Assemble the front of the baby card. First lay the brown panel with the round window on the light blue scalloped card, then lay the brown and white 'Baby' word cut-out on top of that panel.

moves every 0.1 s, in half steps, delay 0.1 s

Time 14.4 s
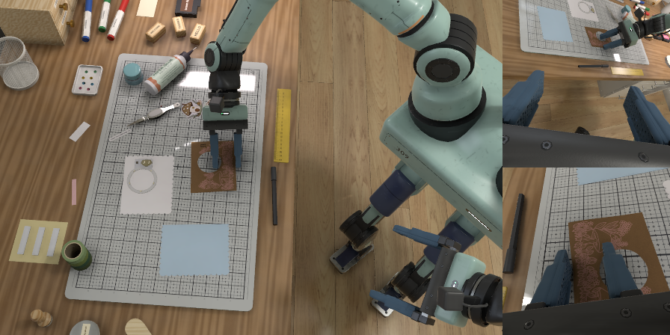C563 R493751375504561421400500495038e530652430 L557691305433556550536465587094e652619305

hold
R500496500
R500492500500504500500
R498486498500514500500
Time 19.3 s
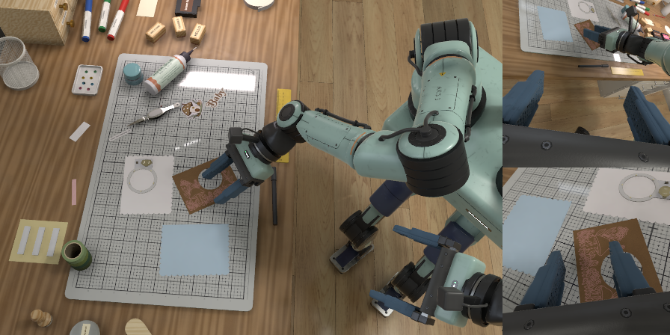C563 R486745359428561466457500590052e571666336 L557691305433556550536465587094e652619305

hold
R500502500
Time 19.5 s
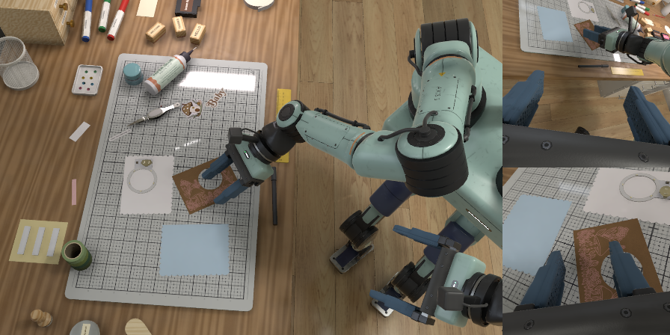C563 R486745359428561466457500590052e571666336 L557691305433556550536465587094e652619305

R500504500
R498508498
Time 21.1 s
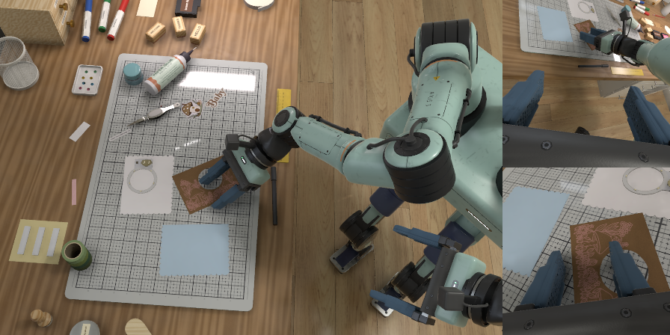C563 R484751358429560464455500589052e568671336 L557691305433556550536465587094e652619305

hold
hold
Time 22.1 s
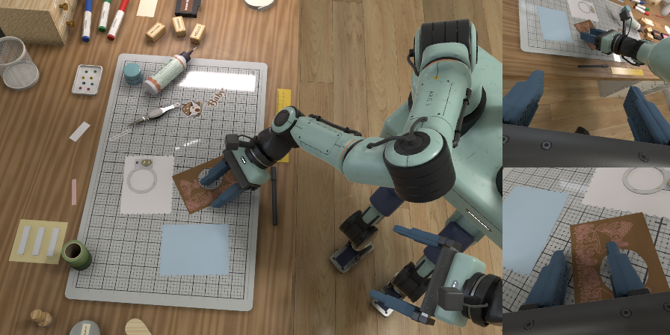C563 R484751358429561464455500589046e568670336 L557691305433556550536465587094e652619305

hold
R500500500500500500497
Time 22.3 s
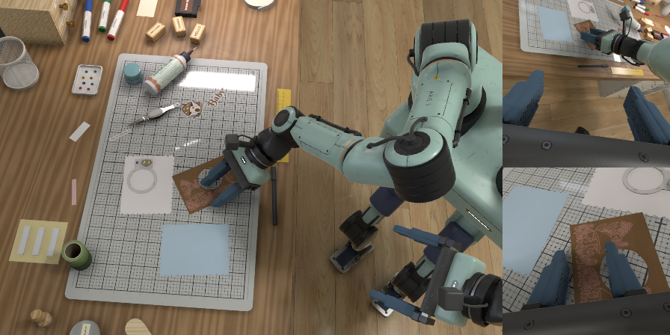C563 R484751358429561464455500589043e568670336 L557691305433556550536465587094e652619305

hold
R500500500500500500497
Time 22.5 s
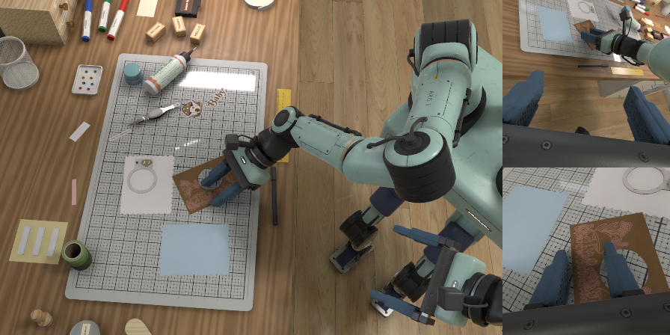C563 R484751358429561464455500589040e568670336 L557691305433556550536465587094e652619305

hold
hold
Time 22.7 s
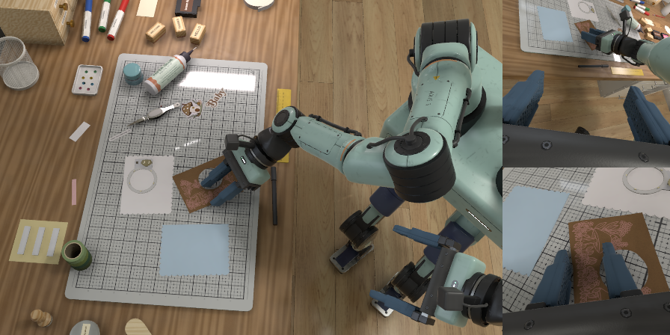C563 R484751358429561464455500589038e568670336 L557691305433556550536465587094e652619305

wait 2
R500492500
R500480498500504500500
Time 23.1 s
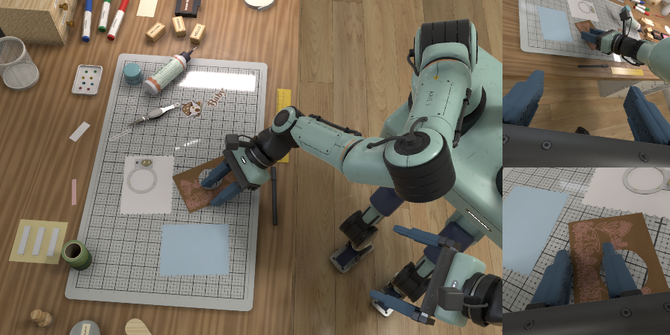C563 R484751358429561464455500589038e568670336 L557691305433556550536465587094e652619305

R497462494500514500500
R498450488500526502500
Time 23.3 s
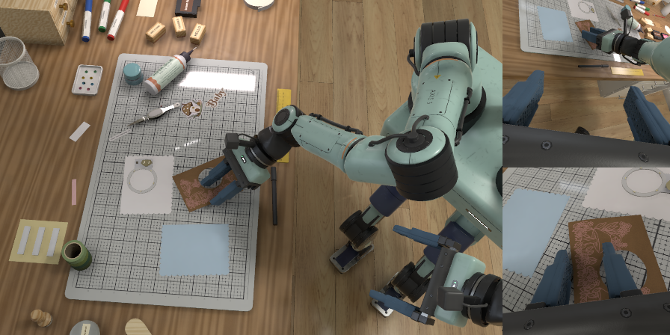C563 R484749358429561465456500590038e568669336 L557691305434556550536465587094e652619305

R500448470500532502500e581456489
R501456449500536502500e600480481
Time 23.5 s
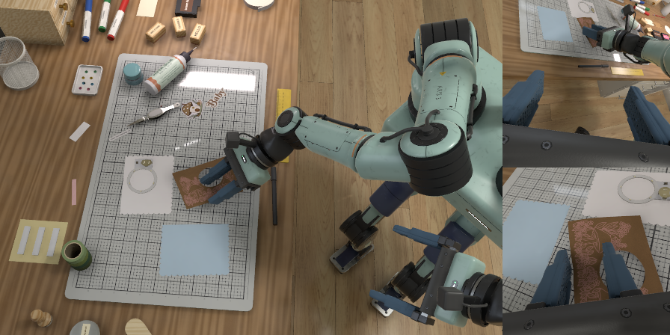C563 R484744357426561471464500593038e572665336 L557691305434556550536465587094e652619305

R500472439500536502500e600506477
R502488439498536502500e586522479
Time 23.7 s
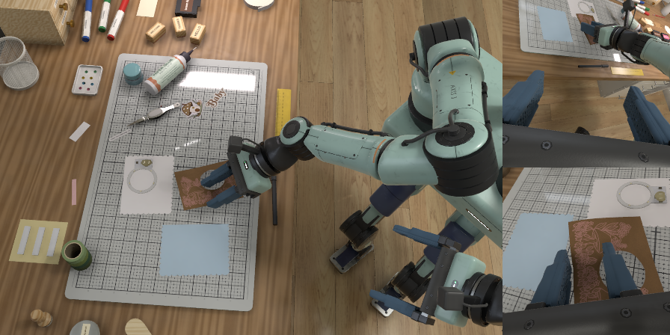C563 R484741352423560479473500596038e580662335 L557691305433556550536465587094e652619305

R502500451499532504500e562524484
R501504464498524502500e541520489
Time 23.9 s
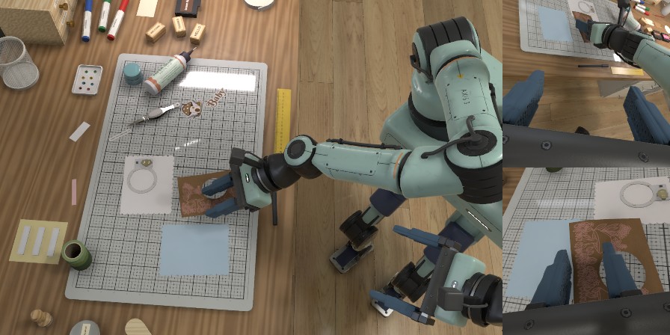C563 R484740347421560487484500599038e588663333 L557692305434556550536465587094e652619305

R501506478500514502500e521514493
Re510508497
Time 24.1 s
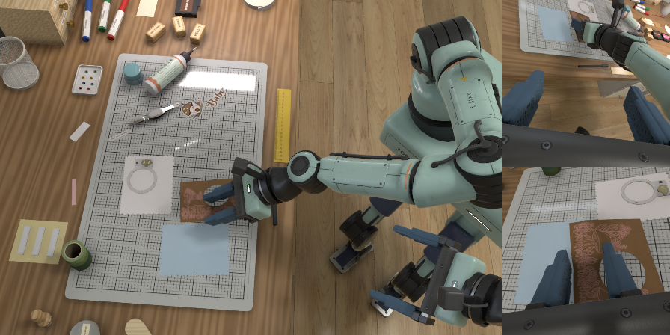C563 R484740344420559492491500600038e592665332 L557691305434556550536465587094e652619305

hold
hold
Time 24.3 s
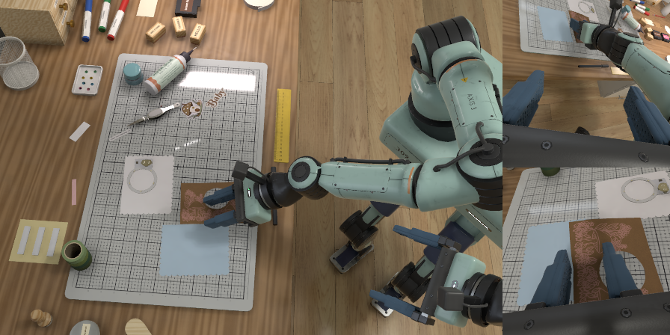C563 R484741343419559494492500600038e593666331 L557691305433556550536465587094e652619305

hold
hold
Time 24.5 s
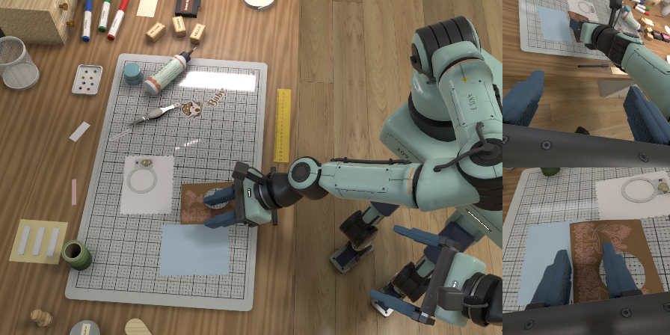C563 R485741343419559494492500600038e593666331 L557691305433556550536465587094e652619305

Re506508497
Re513524492
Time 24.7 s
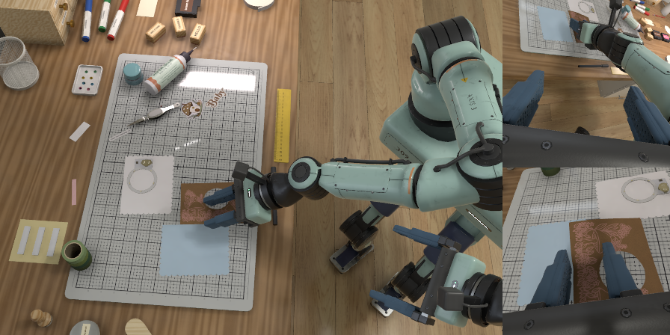C563 R485741343419559494492500600038e593666331 L557691305433556550536465587094e652619305

Re521540487
Re526552484
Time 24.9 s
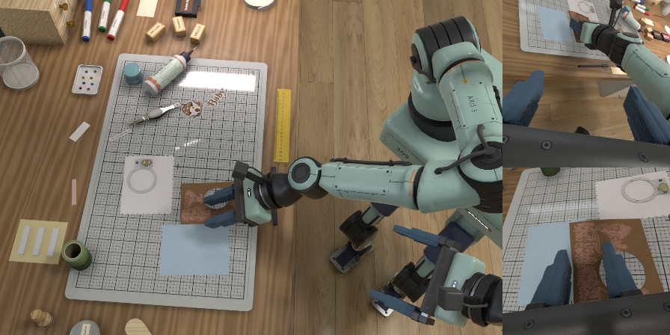C563 R485741343419559494492500600038e594668331 L557691305434556550536465587094e652619305

Re526558486
Re527566488
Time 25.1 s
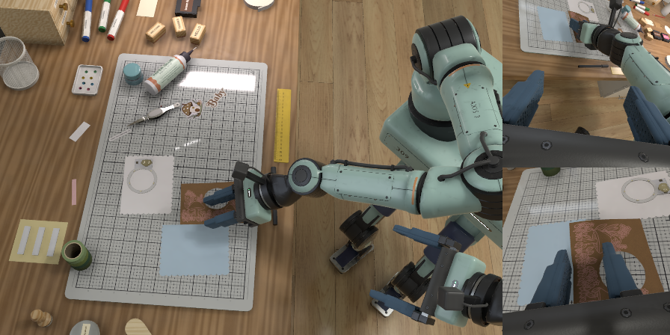C563 R485741343419559494492500600038e596672330 L557691305433556550536465587094e652619305

Re527572490
Re525578493
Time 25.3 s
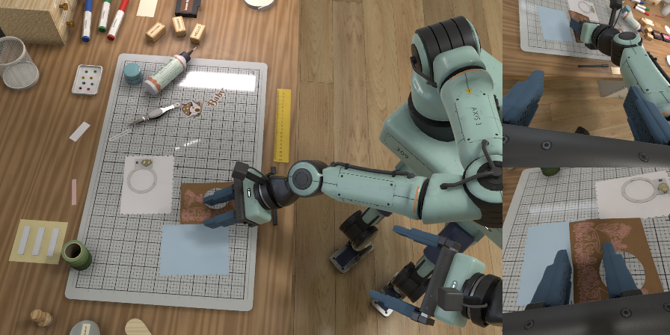C563 R484741343419559494492500600038e598677328 L557692305434556550536465587094e652619305

Re526584495
R500500498e520586499
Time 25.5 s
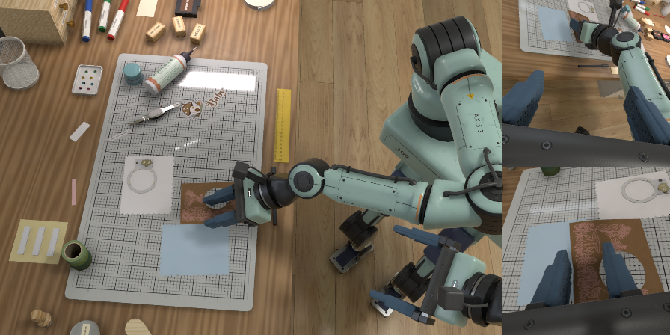C563 R485741343419559494492500600038e601684328 L557691305433556550536465587094e652619306

R491500477
R484500452
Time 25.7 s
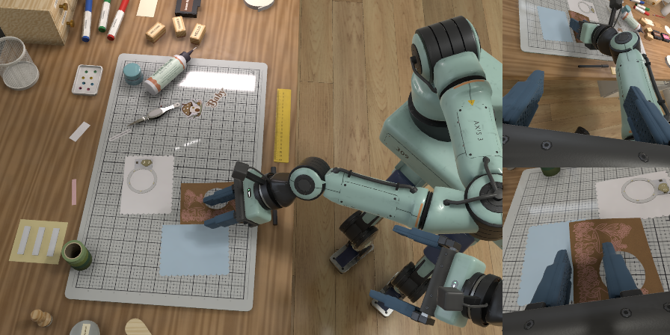C563 R484741343419559494492500600038e603691327 L557691305434556550536465587094e652619306

R474502425500502500500
R471506413e474464499
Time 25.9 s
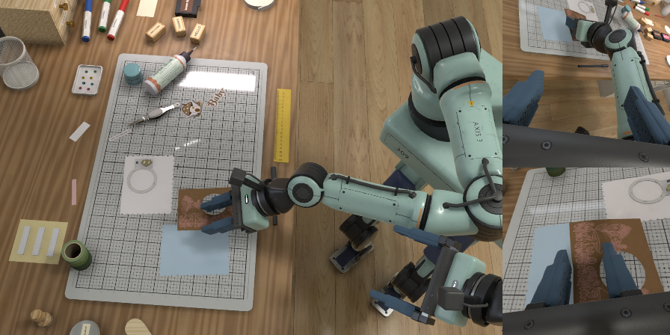C563 R483741340419559494492500600038e602693327 L557691305433556550536465587094e652620306

R468516409e469488498
R471530417e467512498
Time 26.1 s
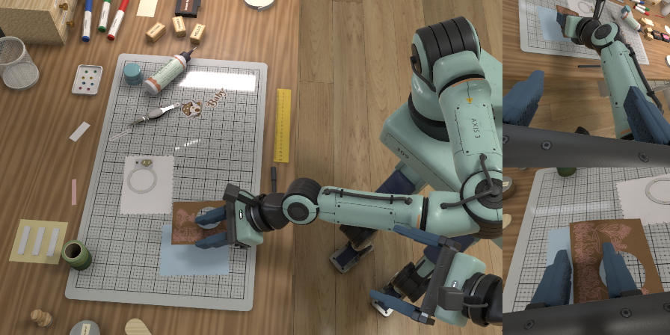C563 R480741331419559495493500600038e600688327 L557691305433556550536465587094e652619306

R478542440e472514500
R489546465e478508501
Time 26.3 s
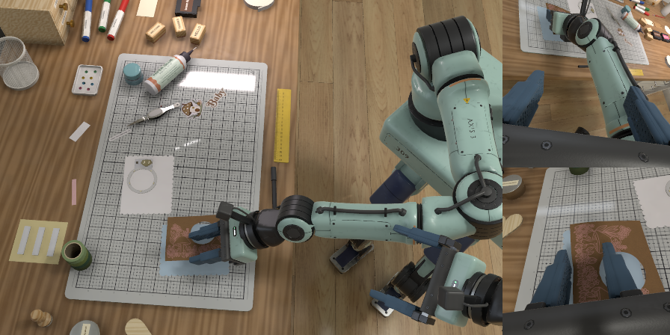C563 R477744324419559495493500600038e598689327 L557691305433556550536465587094e652619305

R496534486e482500500
R499522494500498500511e492496501
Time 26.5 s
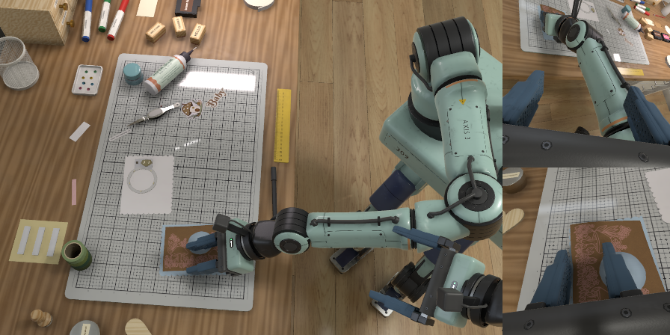C563 R477747322419559495494500600038e595690327 L557692305434556550536465587094e652619305

Re494498501
hold
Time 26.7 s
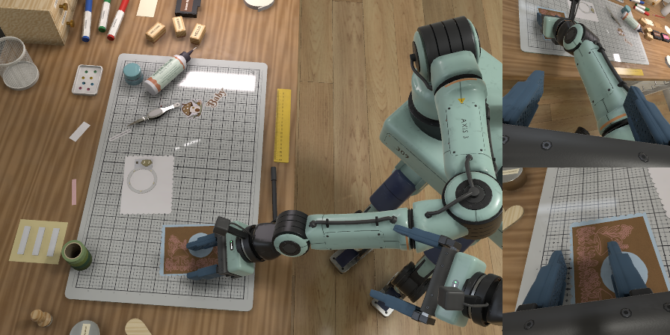C563 R477749321419559495493500600049e594689327 L557691305433556550536465587094e652619305

hold
hold
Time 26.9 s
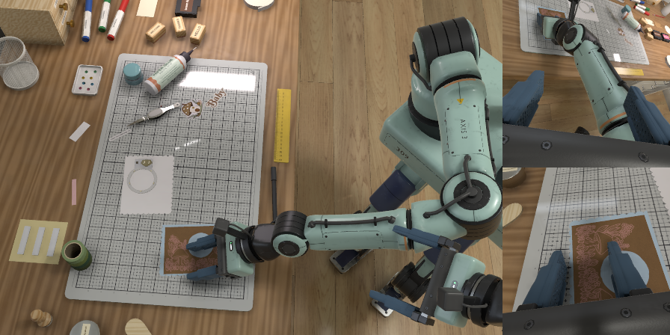C563 R476750321419559494493500600049e594689327 L557691305433556550536465587094e652619306

hold
R501488508
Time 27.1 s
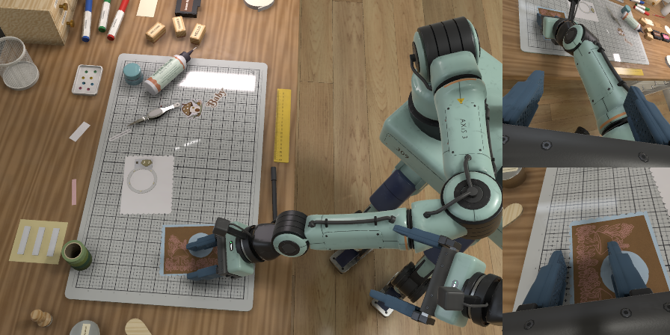C563 R476750321419559494493500600049e594689327 L557691305433556550536465587094e652619306

R503474520500496500500
R506466544500488500500
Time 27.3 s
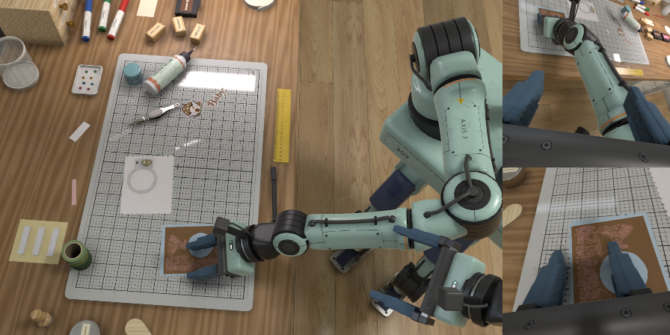C563 R477749321419559494493500600049e594689327 L557691305433556550536465587094e652619306

R507464568500478498500
R510466593500470498500e498552502
